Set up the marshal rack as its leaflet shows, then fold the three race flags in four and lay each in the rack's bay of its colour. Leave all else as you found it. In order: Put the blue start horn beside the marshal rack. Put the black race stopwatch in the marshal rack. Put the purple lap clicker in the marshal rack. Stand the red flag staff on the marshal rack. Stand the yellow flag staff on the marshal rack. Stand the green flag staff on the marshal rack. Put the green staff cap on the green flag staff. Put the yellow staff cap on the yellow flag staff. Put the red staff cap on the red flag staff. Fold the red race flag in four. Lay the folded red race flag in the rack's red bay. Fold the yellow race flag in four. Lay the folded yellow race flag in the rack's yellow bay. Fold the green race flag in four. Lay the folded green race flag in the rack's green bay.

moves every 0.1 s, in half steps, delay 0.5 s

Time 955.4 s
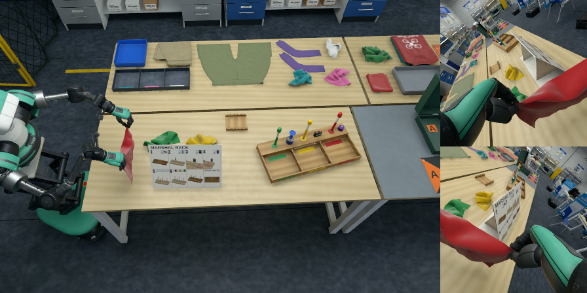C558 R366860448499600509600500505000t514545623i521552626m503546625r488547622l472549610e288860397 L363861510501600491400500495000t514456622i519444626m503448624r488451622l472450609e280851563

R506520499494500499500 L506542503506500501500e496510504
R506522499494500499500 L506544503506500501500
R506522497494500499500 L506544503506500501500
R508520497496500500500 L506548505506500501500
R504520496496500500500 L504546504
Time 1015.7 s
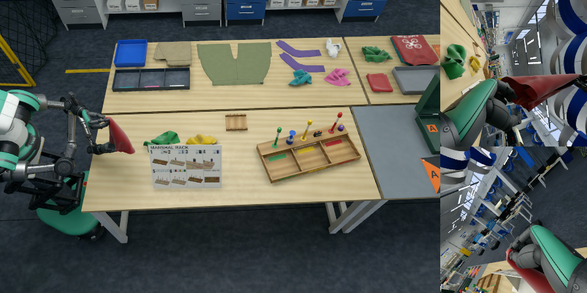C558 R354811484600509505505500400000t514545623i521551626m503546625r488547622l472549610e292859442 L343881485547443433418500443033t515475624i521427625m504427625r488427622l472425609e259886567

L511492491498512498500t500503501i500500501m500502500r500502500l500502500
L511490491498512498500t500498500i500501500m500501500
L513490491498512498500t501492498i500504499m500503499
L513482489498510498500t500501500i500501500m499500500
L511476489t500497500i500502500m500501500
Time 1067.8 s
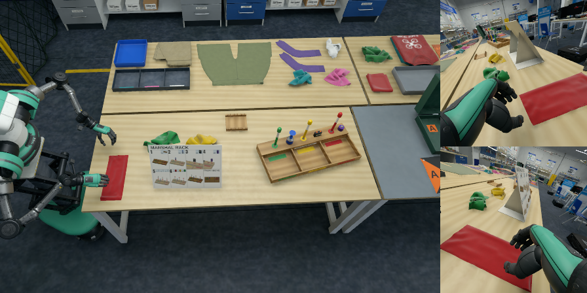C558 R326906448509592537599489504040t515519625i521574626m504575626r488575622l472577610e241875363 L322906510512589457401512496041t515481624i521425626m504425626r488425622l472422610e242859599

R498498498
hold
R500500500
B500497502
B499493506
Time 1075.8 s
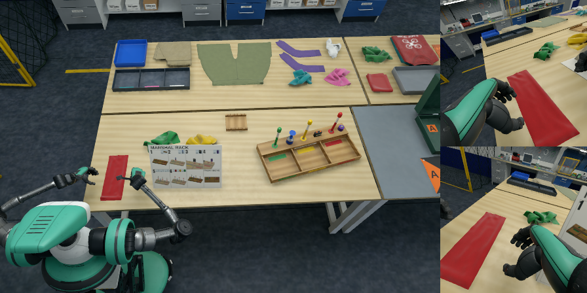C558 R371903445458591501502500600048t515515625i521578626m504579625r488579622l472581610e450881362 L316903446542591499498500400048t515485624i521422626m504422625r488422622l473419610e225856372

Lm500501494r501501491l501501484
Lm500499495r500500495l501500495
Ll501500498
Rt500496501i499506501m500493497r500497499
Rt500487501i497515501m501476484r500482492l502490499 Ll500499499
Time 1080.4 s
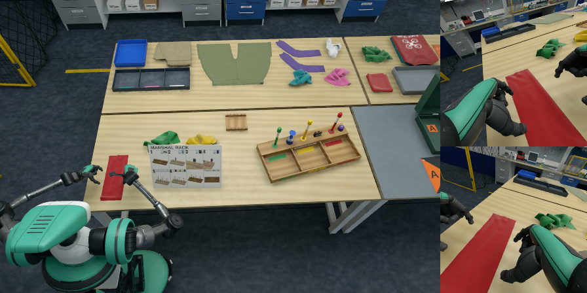C558 R355912455458591499499501600046t515504624i515587625m506544574r490540567l478539560e435890372 L319913455542591500501500400046t515495625i515413626m506456574r490460566l479461560e231862378

R492526508t500501500i500498500m501500500l500501499 L508524504t500491499i500510499m500500498r500499498l500499499
R490526508t500504500i500495500 L506526506t500501500i500501500m499500500r500500499l499500500
R490524506t500499500i500501500 L506524506t500501500
R494522506 L506524506t500502500m500500501r500500501l500500501e510504506
R496514504m499500500 L506514504
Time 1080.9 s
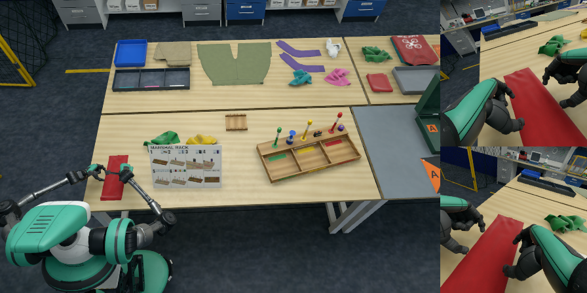C558 R347920461458591499497500600033t515514624i515580625m506544574r490540567l478539560e427892376 L321920460543591501502500400033t515486624i515421625m507456574r490460566l479461559e235866381

hold
L500500500
hold
hold
hold
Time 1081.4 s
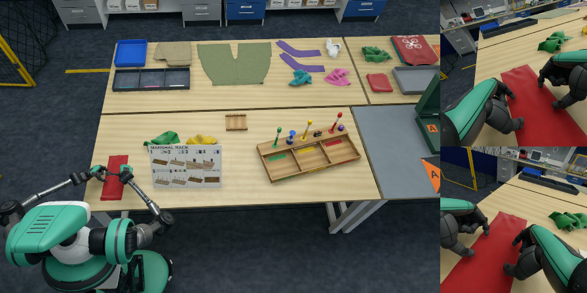C558 R345926463458591499498500600029t515516624i515577625m507544574r490540566l478539559e424894376 L323927462543591501502500400029t515484624i515424625m506456574r490460565l478461559e238869382

hold
R502498500 L500498500
hold
hold
L500498500
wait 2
R502506500504500500500 L500504502504500500500
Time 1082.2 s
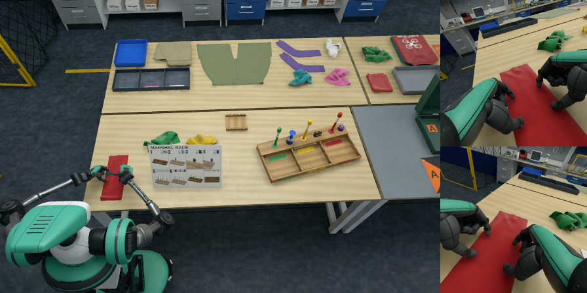C558 R345927463458591499498500600029t515516624i515577625m506544574r490540566l478539559e423894376 L323927462542591501502500400029t515483624i515423625m506456574r490459566l479461560e238868383

R504512500506500500500 L500508504506500500500
R504514498 L500510502
R502508498 L500508500
L500506500
R500504500
Rt499500501 Lt499501501
Rt499502500i500498500 Lt499498501i499502500
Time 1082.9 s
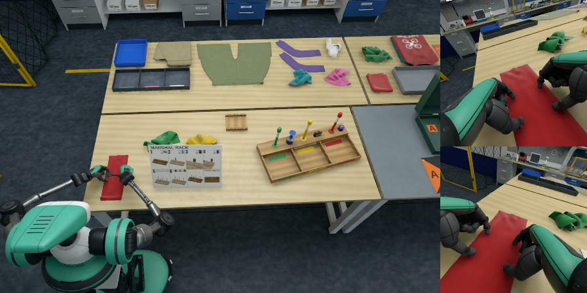C558 R345928463458591501498497600029t515516624i515577625m506544574r490540566l478539559e424894375 L323928463542590503502502400029t515483624i515423625m506456574r490459566l479461560e239869382

Rt499504500i500497500 Lt500492499i500507499r500500499l500500499
Rt500514498i501487498m500500498r500500498l501500498 Lt500484497i501515497m500500497r500500497l500500497
Rt501524495i502478495m500500497r500500497 Lt501479496i502519496l501500497
Rt501526494i502477494m500500497r500500497l501501497 Lt499504501i500495501m500500501r500500501l500500501
Rt499491502i499509502m500500502r500500502l500500502 Lt499513502m500500502l500500502
Rm500500502r500500502l500500502 Lt498518503i498486503
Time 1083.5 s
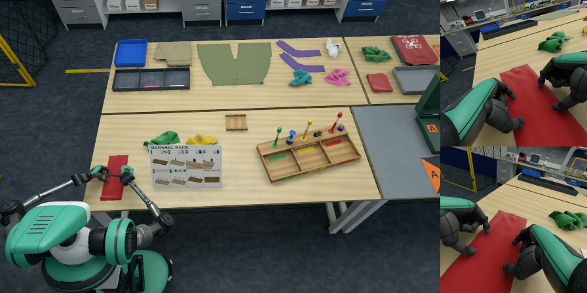C558 R346928463458591501498497600028t516517624i515577625m506544574r490540566l478539559e424894375 L323928463543590503502502400028t515483625i515424625m506456574r490459566l479461560e239869382

Rm500500502 Lt498514502i499495501m500500501
Rt498488501m500500501r500500501l500499501 Lt498511501i500499500
Rt498492500 Lt497508500
Rt498492500
Rt497493500 Lt497504500
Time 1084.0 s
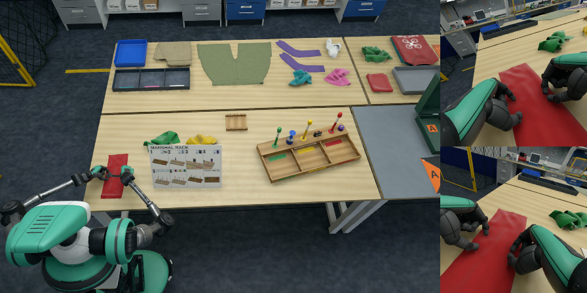C558 R345929463458591502498497600005t516533622i516563623m506544573r490540564l479540558e424895375 L323929463543590503502502400019t516476624i516428625m506456573r490460565l478461559e239870382

Rt498499500i500498500 Lt498499500i500503500
Rt499504500i500497500 Lt499495500
Rt500515498i501487498m500500498r500500498l501501498 Lt499494500
Rt501526494i502477494m500500497r500500497
Rt501528492i503475492m500500497r500500497l501501497 Lt499497499i500503499
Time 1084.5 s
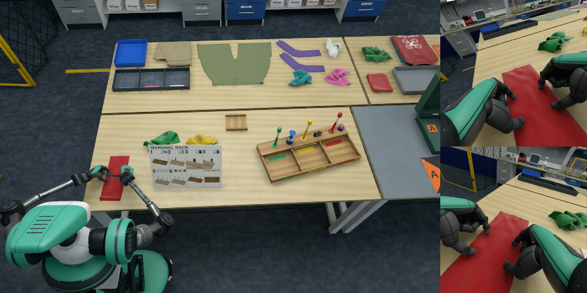C558 R345929463458591502498497600024t516520624i515574625m506543574r490540566l478539560e424895375 L323928463543590503502502400029t516485625i515425626m506456574r490460566l478461559e239870382

Rt499491502i499510502m500500502r500500502l500500501 Lt499491498i500509498m500500498r500500499l501500499
Rm500500502r500500502 Lt499485497i501515497m500500497r500500497l501500497
Rm500500502 Lt500482496i502516496m500500497
Rt499489502i499506501m500500501r500500501 Lt498503501i499492501m500500502r500500501l500500502
Rt498492501 Lt498510503m500500502l500500502
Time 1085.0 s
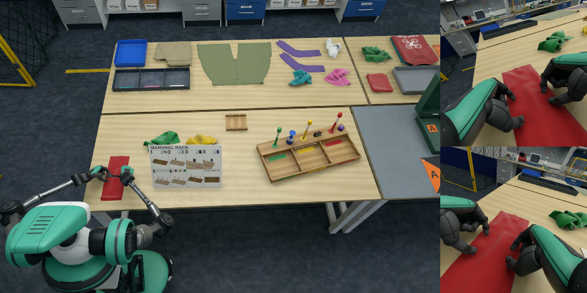C558 R345929463458591501498497600000t516537621i517556622m506543572r490540564l479540558e424895375 L323928463543590503502502400025t516482625i515428626m506456574r490460566l478461559e239870382

Rt498493501 Lt498514503i498486503
Rt498494501 Lt498511502i500495501m500500501l500500501
Rt499500500i500497500 Lt498503501i500501501
Rt499504499i500496499 Lt499495500i500502500
Rt500512498i501489498m500500498r500500498l500500499 Lt500489498i501507499m500500498r500500499l500500499
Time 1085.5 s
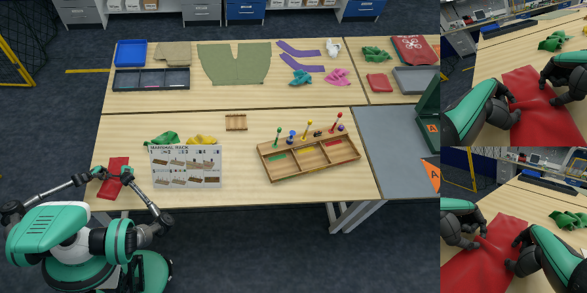C558 R345929463458591502498497600017t516525624i515571625m506543574r490540566l479539559e424895375 L323929463542590503502502400008t516469622i516437624m507456573r490460564l479461558e239870382

Rt500520495i502483495m500500497r500500497l501500497 Lt499498500i500502500m499500500r500500501l501500500
Rt501520495i502483495m500500497r500500497 Lt498501500
Rt499492502i499508502m500500502r500500502l500500501 Lm500500501r500500501l500500501
Rt499488504i498511504 Lt498501500i500503500
Rr500500502 Lt499497499i500506499r500500499
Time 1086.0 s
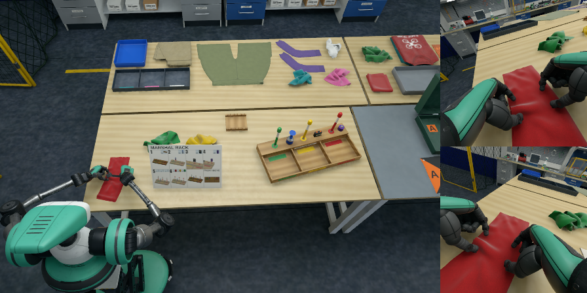C558 R345929463458591501498497600017t516524624i515568625m506543574r490540566l479539559e424895375 L323928463543590503502502400018t516475625i515430626m507457574r490460566l479461560e239870382

Rt498494502 Lt499489497i501513497m500500498r500500497l500500497
Rt499495501 Lt500483495i502517495m500500497l501500497
Rt499499501i500498500 Lt501482495i503516495m500500497r500500497
Rt499503500 Lt501484494i502514494m500500497r500500497l501499497
Rt500512497i501490497m500500498r500500498l501500499 Lt501487495i502512495m500500497
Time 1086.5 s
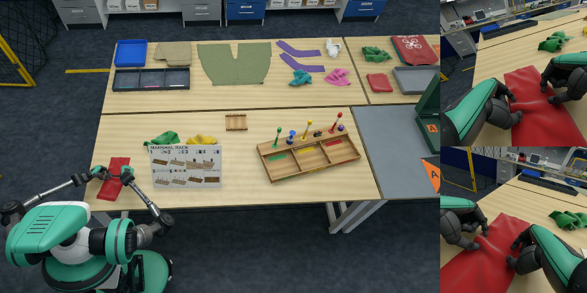C558 R345929463458591502498497600007t516532623i515565625m506543574r490540566l478539559e424895375 L323929463543590503502502400012t516472624i515433626m506457574r490460566l479461560e239870382

Rt501521493i503481493m500500497r500500497l501500497 Lt501489496i502510496m500500497r500500497
Rt501519493i503482494m500500497r500500497 Lt501488496i502512496m500500497r500500497l500500498
Rt502520490i503481491m500500497r500500497 Lt502483493i503516493m500500497l500500498
Rt502520490i503482491m500500497r500500497l500500498 Lm500500497r499499497l500500498
Rt499491503i498506503m500500504r500500504l500500503 Lt501483494i502516493m500500497l500499498
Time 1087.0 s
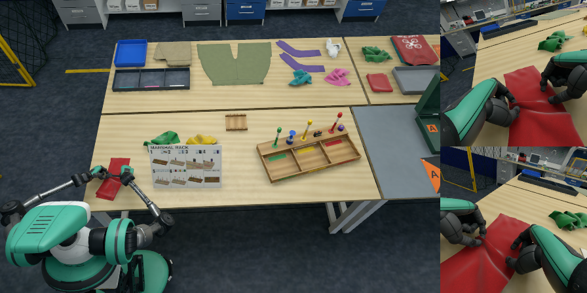C558 R345929463458591502498497600007t516532624i515564625m506543574r490540566l478539559e424895375 L323929463542590503502502400000t516461622i516445623m507456570r490460562l479460556e239870382

Rt500499501i497499500m500500503r500500503l500500503 Lt501485495i501514494
Rt499491504i496507503m500500504r500501504l500500504 Lt500487495i501513495m500499498r500499499
Rt500499501i499502500l500500501 Lt502484493i503517493l500499499
Rt501508498i501493498m500500499r500501499l500500499 Lt503476489i505524488r500498499
Rt502519492i504481492m500500497r500500497l501500497 Li505525488
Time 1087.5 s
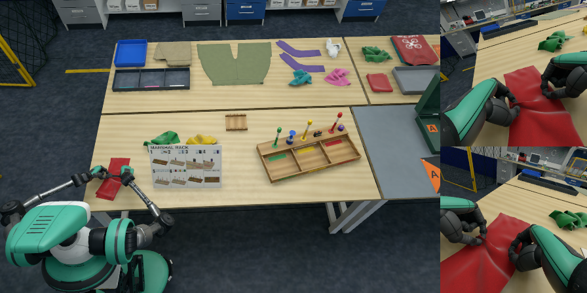C558 R345929463458591501498497600000t516544621i520553622m506543569r490540561l479539555e424895375 L323929463542591503502502400000t517460622i518445623m507456565r490459558l479460553e239870382

Rt502521491i503480491 Li505524488
Rt502518492i502483492m500500497r500500497l501501497
Rt499493502i495505502m500500503r500500503l500500503 Lt503477490i505523489
Rt500498501i496502501 Lt503474487i505526486
Rt501509497i501490496m500500501r500500501l500500501 Lt504470484i506530483
